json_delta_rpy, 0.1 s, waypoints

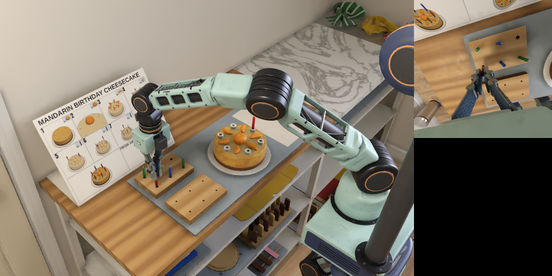R 563 282 97, 0 0 -100, -1 -100 0, 8. Base. Camera -165 855 1016, 51 -57 -65, -74 -67 1

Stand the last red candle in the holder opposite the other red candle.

{"arm": {"position": {"x": -2.8, "y": -12.1, "z": 80.8}, "rotation": {"roll": 0.1, "pitch": 0.0, "yaw": 0.1}, "grip": 0.00}, "base": {"forward": -0.5, "left": 0.4, "turn_left": 0.0}}
